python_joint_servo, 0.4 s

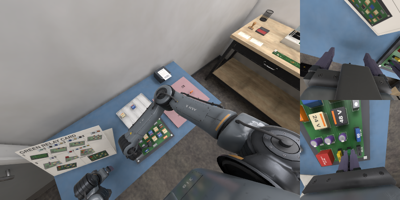R joints 63 3 -115 94 -65 -29 94, 265 22 904, 0 0 -100, -100 5 0, 8. L joints -27 5 -5 124 14 -98 2, 276 250 960, 0 0 -100, 17 -99 0, 94. Torso joints 626. Base. Camera 209 -38 1738, 34 -27 -90, -61 -79 0
right.servo_j([1.096, 0.046, -2.014, 1.632, -1.133, -0.502, 1.636])
right.gripper.move(0.008)
left.servo_j([-0.467, 0.081, -0.083, 2.172, 0.251, -1.704, 0.029])
left.gripper.move(0.094)
torso.move(0.626)
base.move(0.000, 0.000, 0.000)

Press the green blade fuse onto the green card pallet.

right.servo_j([1.094, 0.047, -2.016, 1.632, -1.126, -0.506, 1.632])
right.gripper.move(0.023)
left.servo_j([-0.467, 0.081, -0.083, 2.173, 0.251, -1.705, 0.029])
